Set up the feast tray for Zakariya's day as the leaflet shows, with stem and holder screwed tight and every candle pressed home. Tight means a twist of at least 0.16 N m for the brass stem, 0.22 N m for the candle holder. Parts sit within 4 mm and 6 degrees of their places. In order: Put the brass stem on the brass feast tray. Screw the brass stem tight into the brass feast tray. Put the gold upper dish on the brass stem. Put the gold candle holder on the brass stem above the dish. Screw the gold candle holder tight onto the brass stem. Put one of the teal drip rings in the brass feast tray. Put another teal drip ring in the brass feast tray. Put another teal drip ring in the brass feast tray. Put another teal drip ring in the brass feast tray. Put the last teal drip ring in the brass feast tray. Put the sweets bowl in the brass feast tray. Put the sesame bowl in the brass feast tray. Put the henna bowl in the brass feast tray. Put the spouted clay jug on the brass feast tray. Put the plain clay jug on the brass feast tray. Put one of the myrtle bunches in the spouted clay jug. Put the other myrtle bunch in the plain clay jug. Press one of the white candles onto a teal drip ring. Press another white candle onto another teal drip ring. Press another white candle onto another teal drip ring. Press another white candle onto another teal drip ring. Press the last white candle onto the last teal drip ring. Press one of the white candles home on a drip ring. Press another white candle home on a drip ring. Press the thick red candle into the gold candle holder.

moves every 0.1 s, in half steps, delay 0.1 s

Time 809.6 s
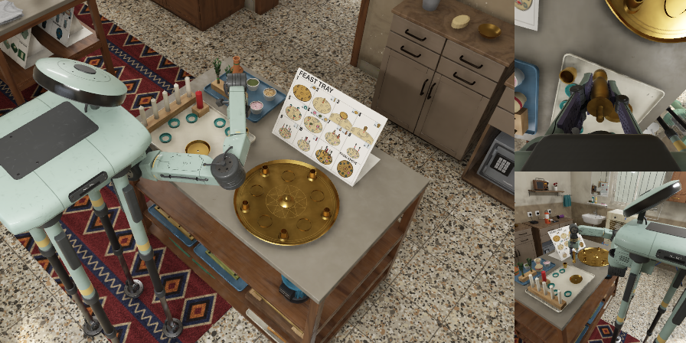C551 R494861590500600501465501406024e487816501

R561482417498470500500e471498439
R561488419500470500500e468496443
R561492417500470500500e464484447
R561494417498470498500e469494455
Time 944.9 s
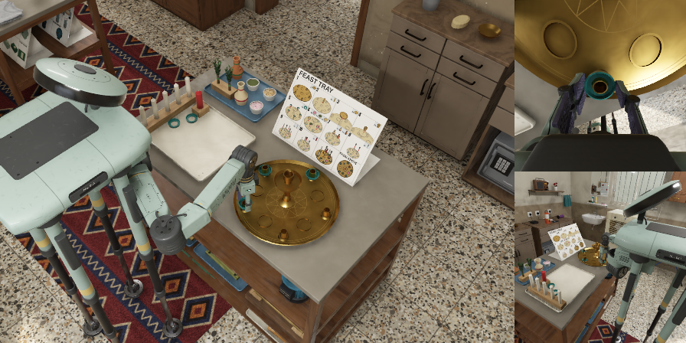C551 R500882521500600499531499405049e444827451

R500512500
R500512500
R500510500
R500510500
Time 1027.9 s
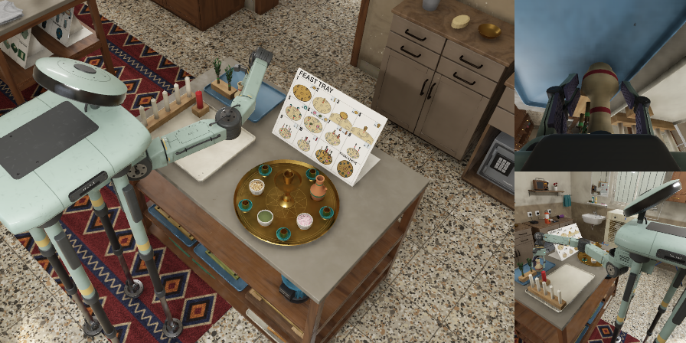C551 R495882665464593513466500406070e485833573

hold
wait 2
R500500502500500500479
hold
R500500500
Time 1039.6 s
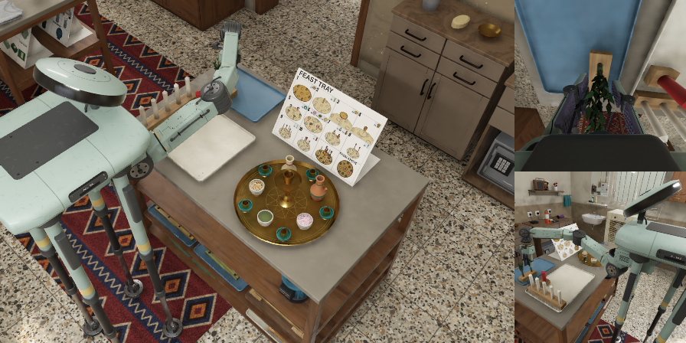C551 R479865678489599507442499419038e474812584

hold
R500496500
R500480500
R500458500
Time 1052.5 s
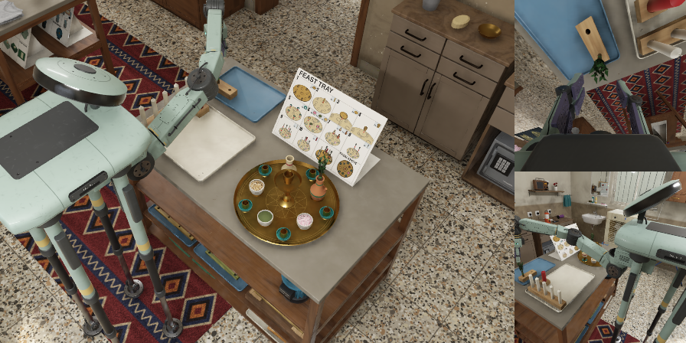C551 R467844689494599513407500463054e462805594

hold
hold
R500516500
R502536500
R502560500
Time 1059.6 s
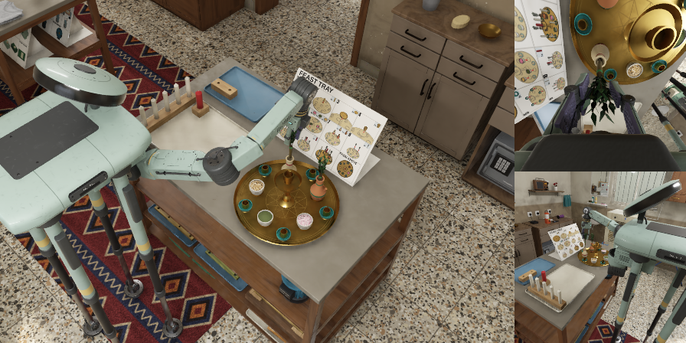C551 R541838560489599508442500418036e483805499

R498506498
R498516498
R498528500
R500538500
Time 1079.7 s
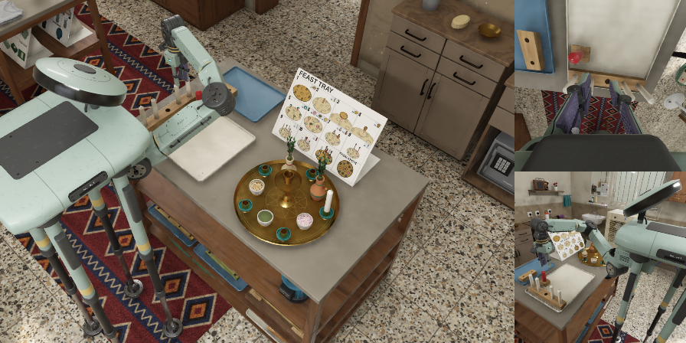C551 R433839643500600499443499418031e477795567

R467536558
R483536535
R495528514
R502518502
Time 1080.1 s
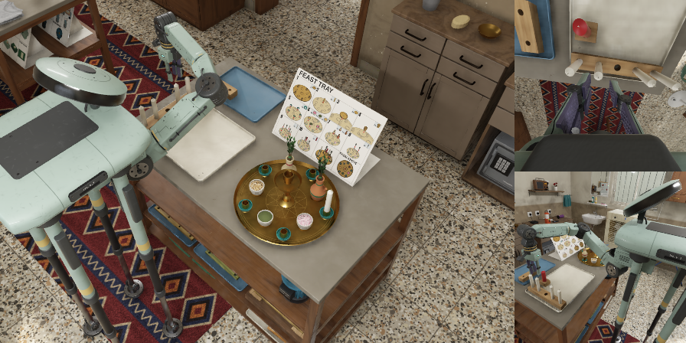C551 R425846655500600499443499418031e472798580

R502510500
hold
hold
hold
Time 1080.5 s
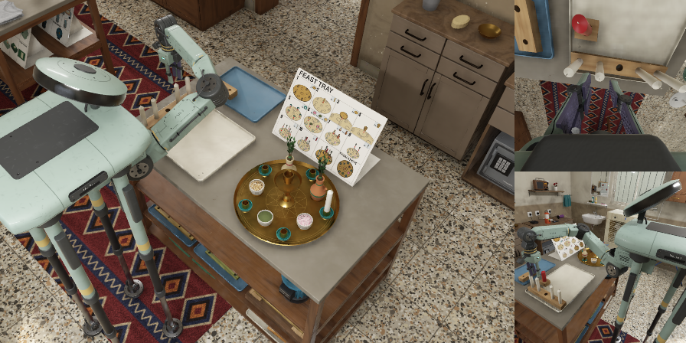C551 R426848656500600500443500418031e472799580

hold
R502514500
R502532498
R502550498
R502560500
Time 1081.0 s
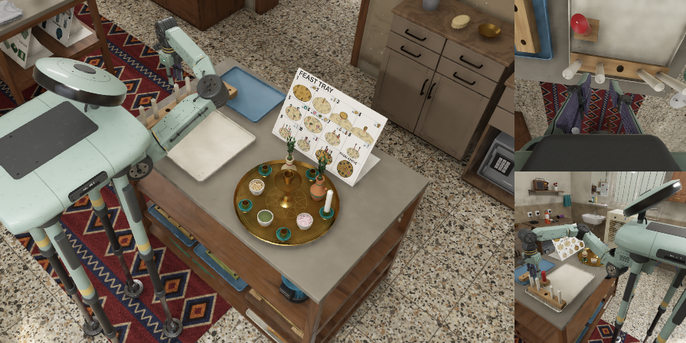C551 R426851656500600500443500418031e473800579

R500560500
R500548500
R500532500
R500522500
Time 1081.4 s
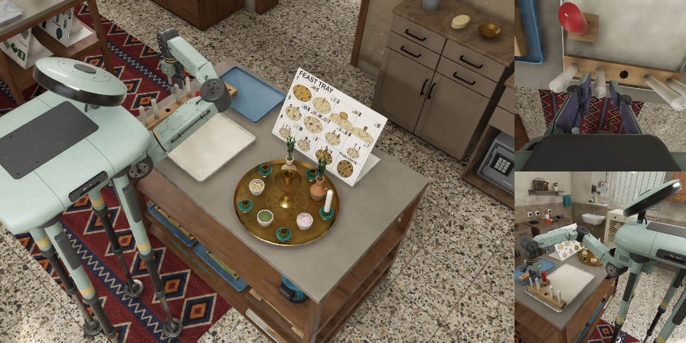C551 R426863656500600500443500418031e475806580

hold
hold
hold
R500500500
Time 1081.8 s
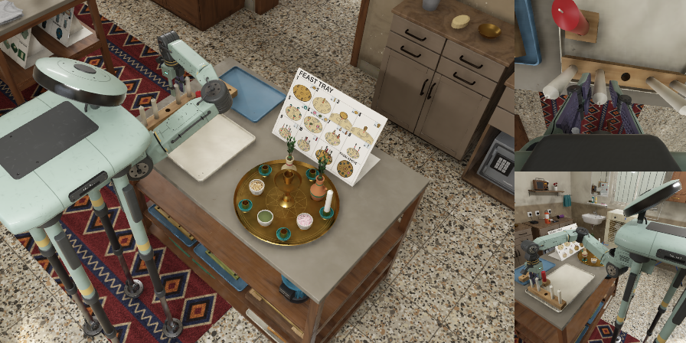C551 R426866656500600500443500418031e475807580

R500500500500500500479
hold
hold
hold
hold
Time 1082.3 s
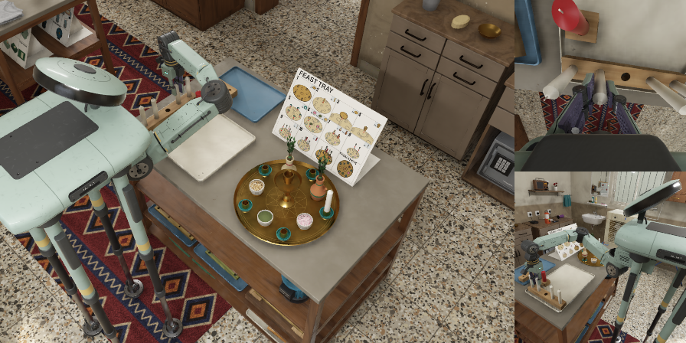C551 R426866656500600500443500418018e475807580

hold
R500496500
R500480500
R500458500
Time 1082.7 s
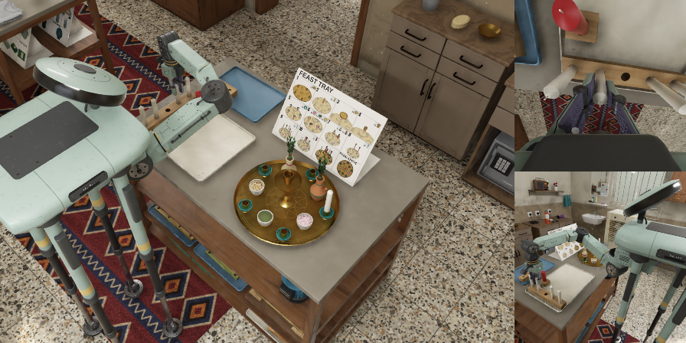C551 R426865656500600500443500418018e475807580

R500432500
R502418498
R512424481
R525438460
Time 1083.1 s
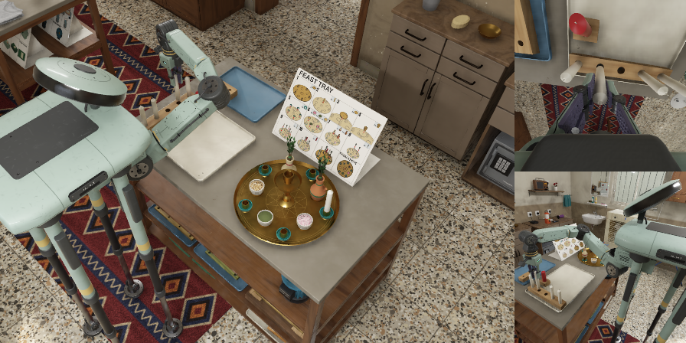C551 R426851655500600500443500418018e474801579

R543456435
R555468418
R562478409
R564482405
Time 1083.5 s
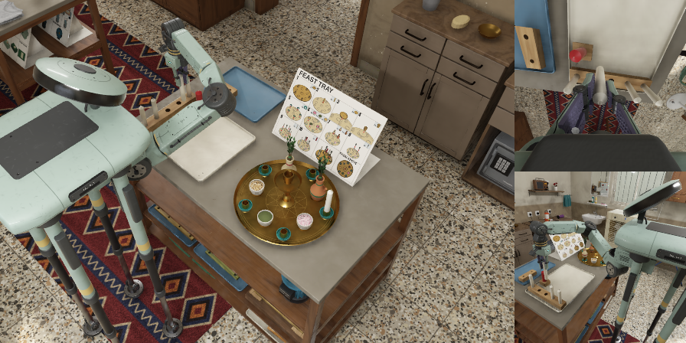C551 R436842640500600501443501418018e479797566

R562488405
R562490405
R564494407
R564494405
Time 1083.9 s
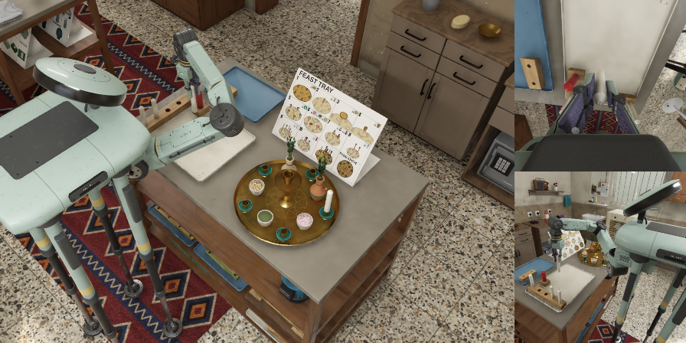C551 R449839620500600501443501418018e486798543

R562496405
R564496403
R564498405e483504386
R564498405e475502386
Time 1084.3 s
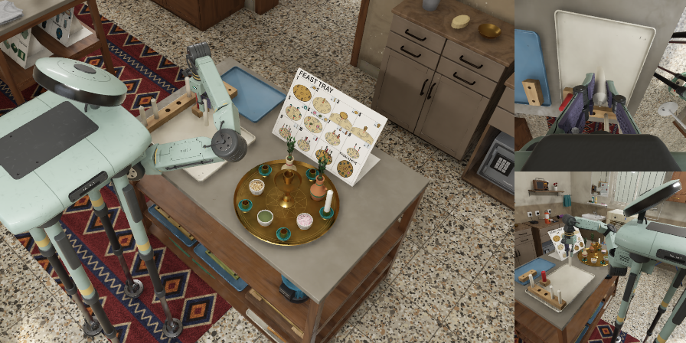C551 R463838600500600501443501418018e488804520

R560498406e467500391
R562498405e460502394
R564498405e450494400
R564498403e445498405
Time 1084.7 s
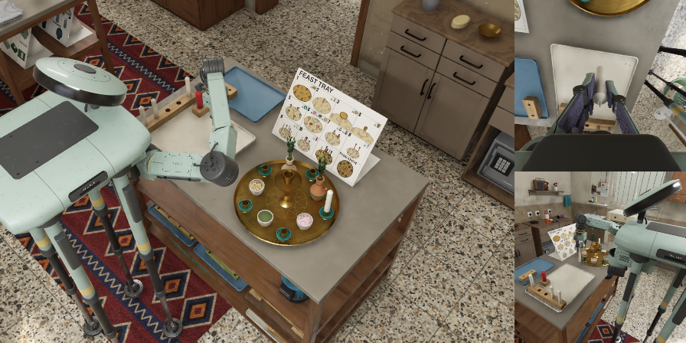C551 R476837579500600500443500418018e481804496

R564500403e441496413
R564500407e442496425
R562500409e449502438
R562500407e444494443
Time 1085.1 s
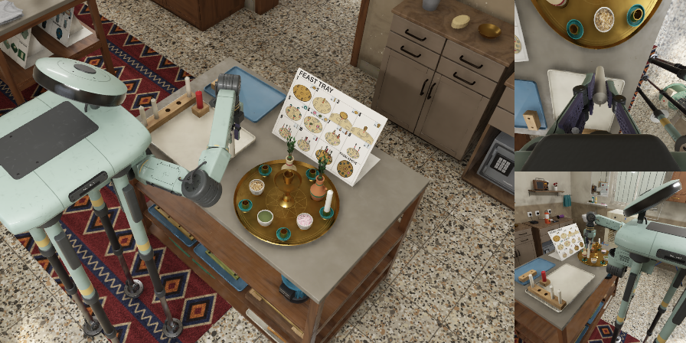C551 R489837559500600500443500418018e469804477

R564502405e448500450
R564502405e451496460
R564504405e453492466
R562502407e466500473
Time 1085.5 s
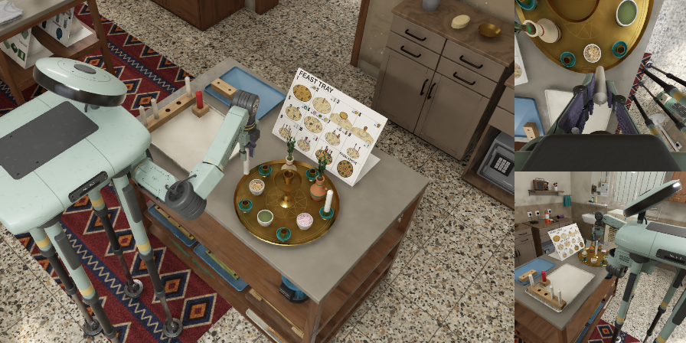C551 R503838538499600500443500418018e458804466

R562504407e480514478
R564506405e479502484
R564510405e477488490
R562510405e487496493
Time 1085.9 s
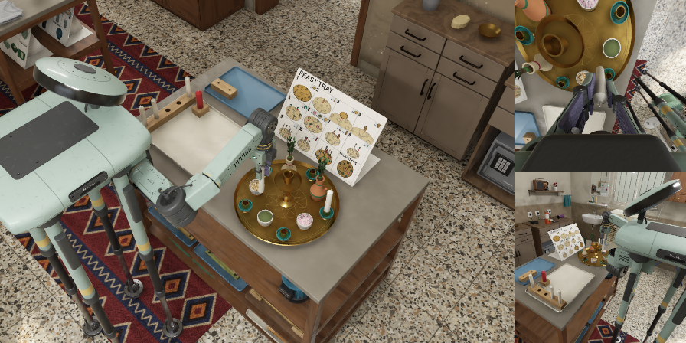C551 R516839518499600500443500418018e452805461

R562514409e498512494
R561520413
R554530422
R545540435
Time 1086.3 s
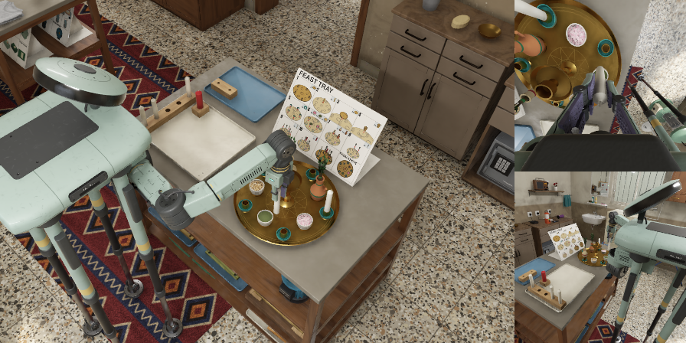C551 R529842498499600501443500418018e451806460

R529548460
R513554483
R504544498
R500532500
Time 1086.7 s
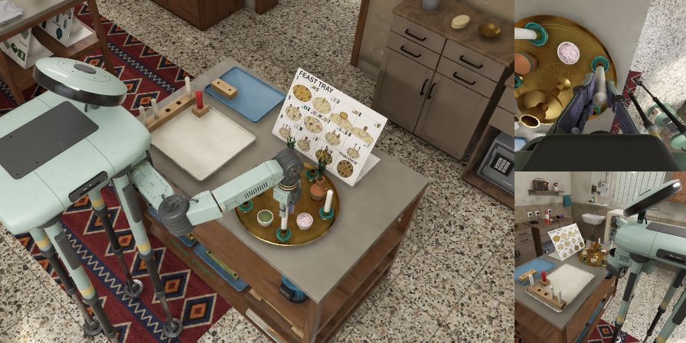C551 R534853490500600500443500418018e452812459

R500514502
hold
R502500502
hold
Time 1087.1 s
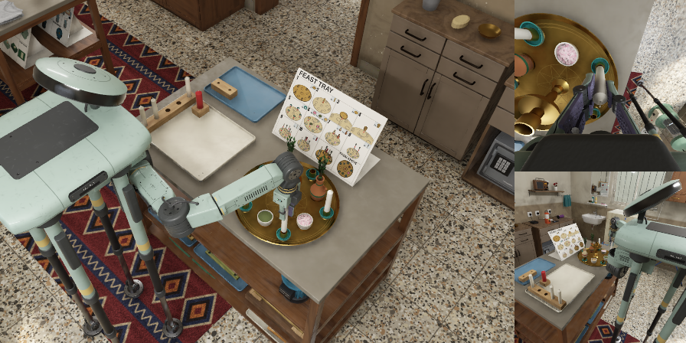C551 R534855490500600500443500418018e452814458

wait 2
R500502500
hold
R500506498
R500508498
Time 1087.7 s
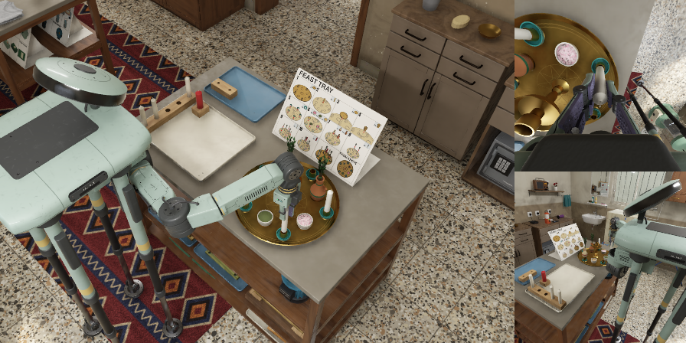C551 R534856490500600500443500418018e452814458

R498512500
R498512500
R500512500
R500510500
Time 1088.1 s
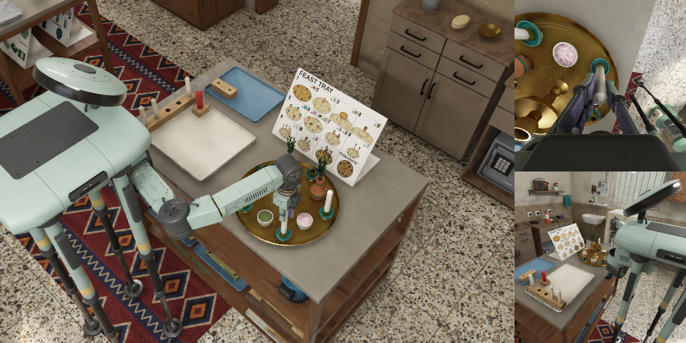C551 R534858490500600500443500418018e452815457

R500510500
R500512500
R500512500
R500510500
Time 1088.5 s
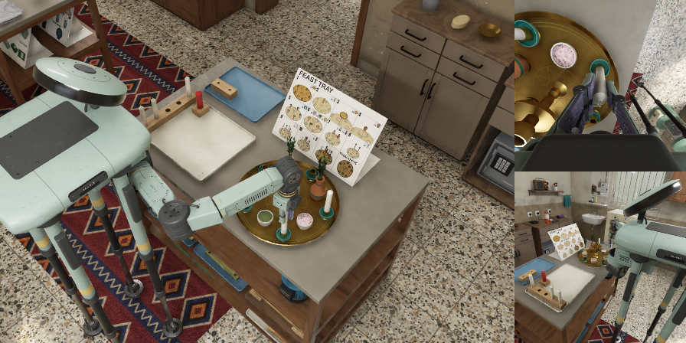C551 R534861490500600500443500418018e452816457

R500510500
R500512502
R500512500
R500514500
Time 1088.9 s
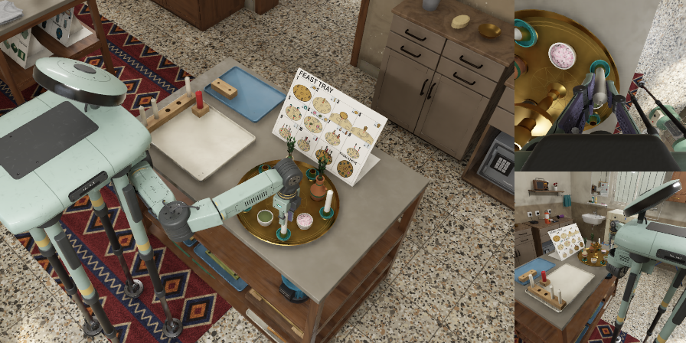C551 R534863490500600500443500418018e452817457

R500500500
R500498500
hold
hold
hold
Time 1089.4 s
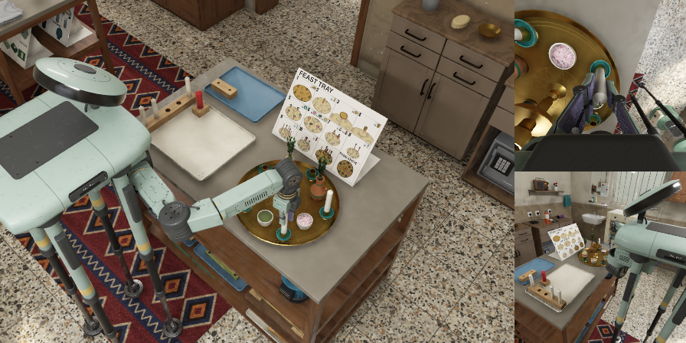C551 R534863490500600500443500418018e452817457

hold
R500496500
R500494500
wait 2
R500500500
hold
R500504500
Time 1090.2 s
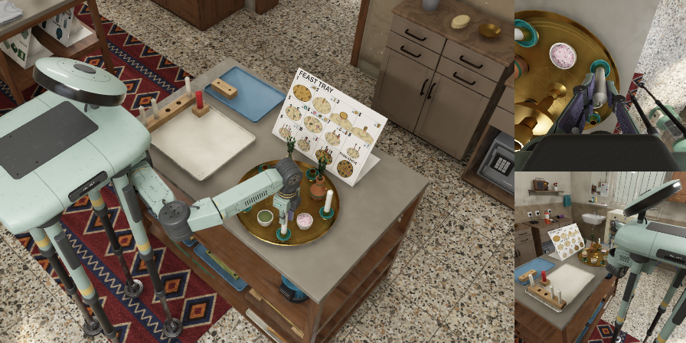C551 R534862490500600500443500418018e452817457

hold
R500502500500500500514
R500502500500500500513
hold
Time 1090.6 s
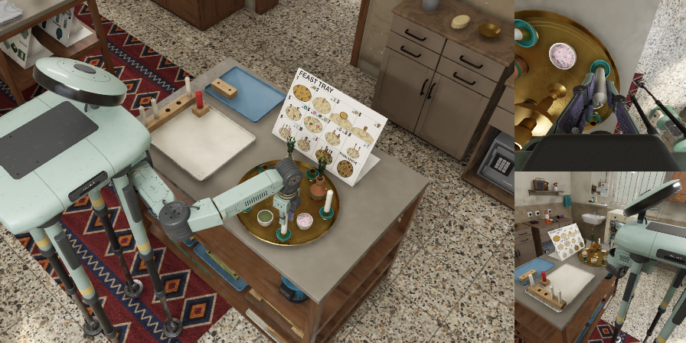C551 R534863490500600500443500418019e452817457

hold
R500498500
R500482500
R500462500
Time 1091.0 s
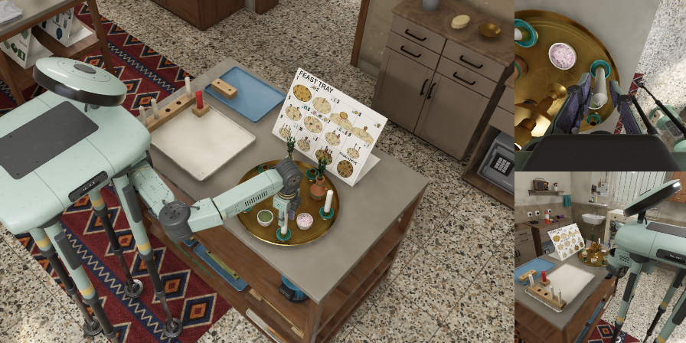C551 R534863490500600500443500418031e452817457

R500440500
R498424500
R491422507
R482432521
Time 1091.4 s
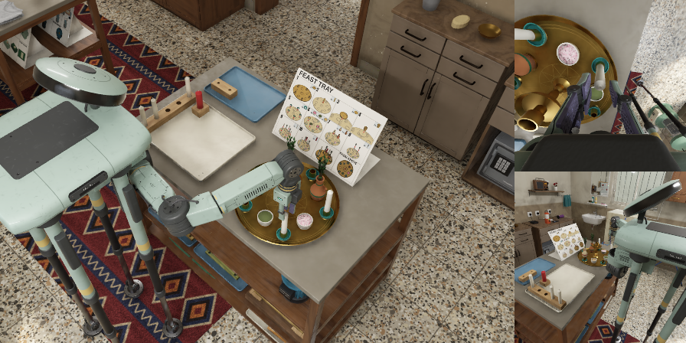C551 R534851490500600500443500418031e452811459

R465448541
R445462562
R432472573
R428480576
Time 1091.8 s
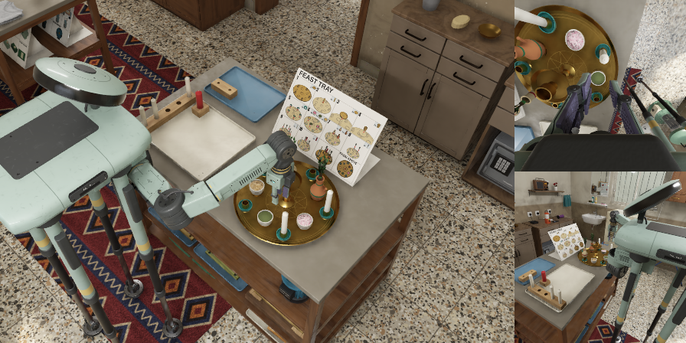C551 R527839499500600500443500418031e450805460

R427486578
R425490582
R427492580
R425494582
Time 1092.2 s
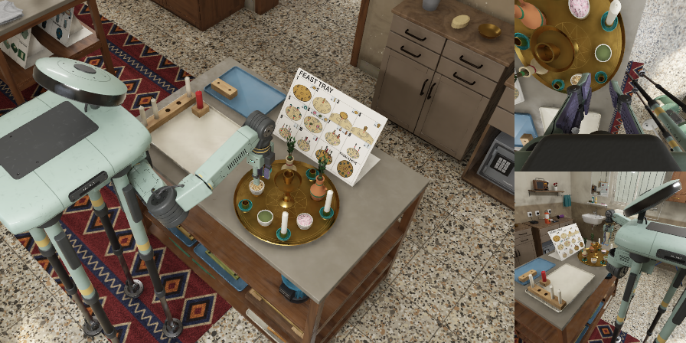C551 R511835516501600499443500418031e446801459

R427494580e513498509
R427496580e521500514
R427498580e527498518
R425498582e530492523
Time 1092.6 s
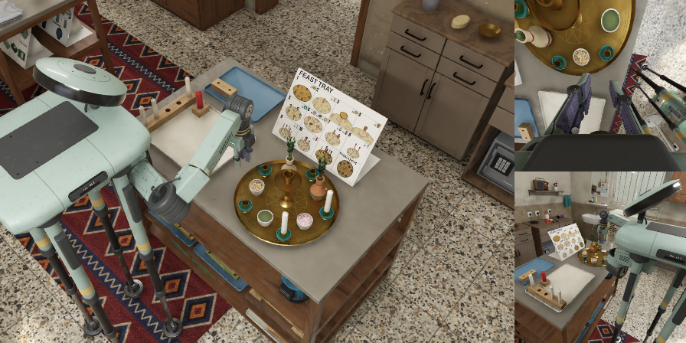C551 R495834533501600499443500418031e448799461

R425498582e538494529
R427498582e547498538
R427500580e555500545
R425500582e560496555
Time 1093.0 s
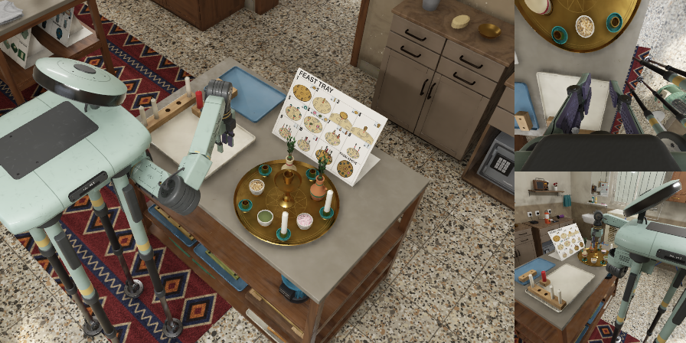C551 R480833550501600499443500418031e456798467

R425500582e565500565
R425500584e566498578
R427500580e559494585
R427500580e557492593
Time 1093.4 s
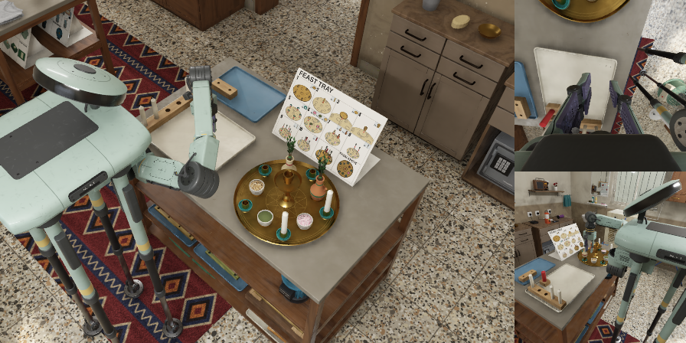C551 R464833568501600499443500418031e469796482

R425502582502500502500e542478598
R427502582e538478605
R429502579e535488613
R427504580e538506627
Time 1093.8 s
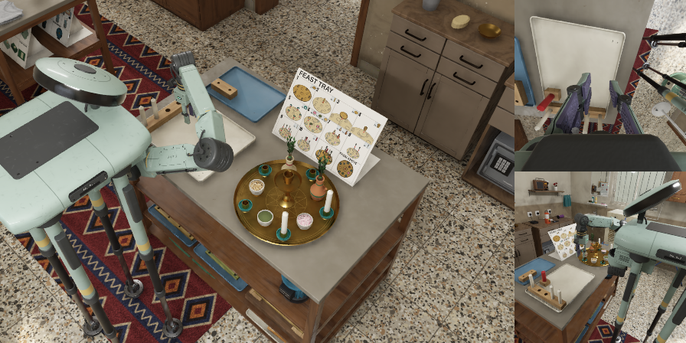C551 R448833585501600499443500418031e479792503

R427506580e531514635
R427506582e519516640
R425506582e501504633
R427508580e490508626
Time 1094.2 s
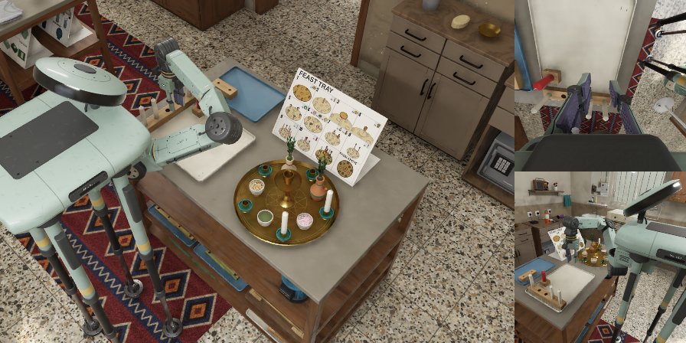C551 R432834603500600499443500418031e484793532

R427512580e480506621
R427516580e471506616
R432520577e469518610
R436528573e466522600
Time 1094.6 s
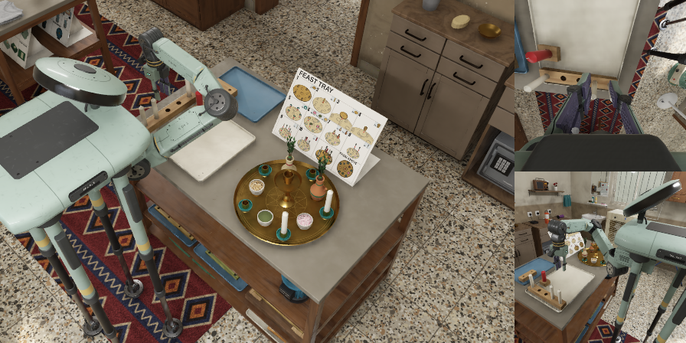C551 R417836620500600499443500418031e480793559

R449536560
R467542539
R482540521
R495530508
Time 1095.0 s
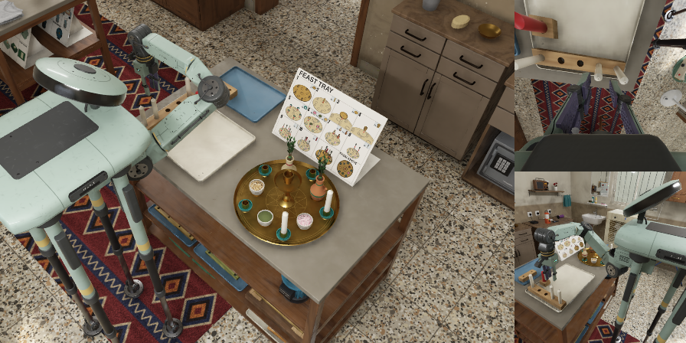C551 R405843632500600499443500418031e474797576

R500518502
hold
R502502500
hold
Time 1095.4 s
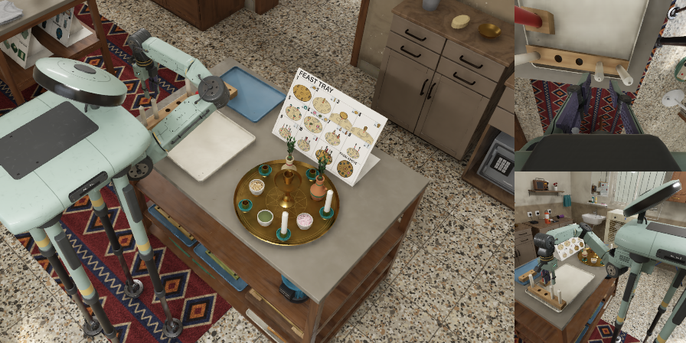C551 R404848633500600500443500418031e474798577

hold
R502514500
R504530500
R502550502
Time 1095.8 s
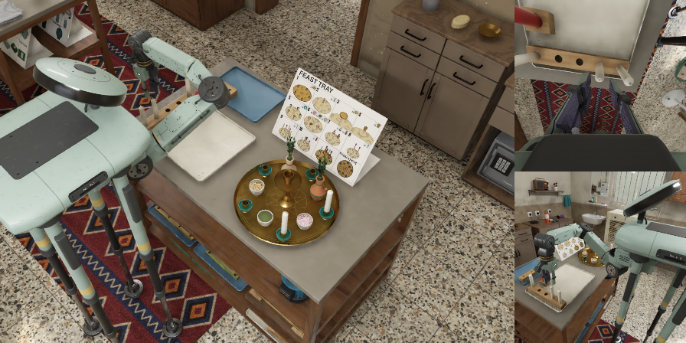C551 R405849633500600500443500418031e474799576

R500560502
R500560500
R500548498
R500534500
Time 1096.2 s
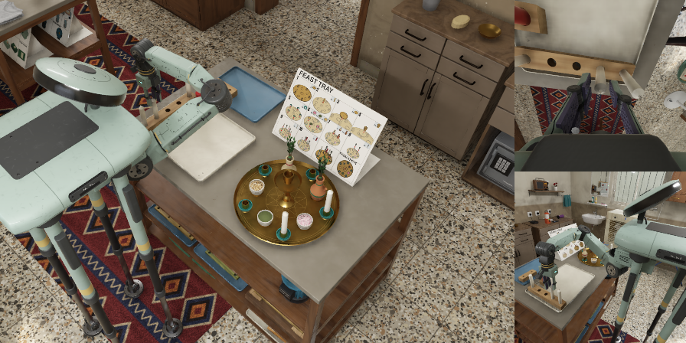C551 R405861633500600500443500418031e476804578

R500520500
R500510500
hold
hold
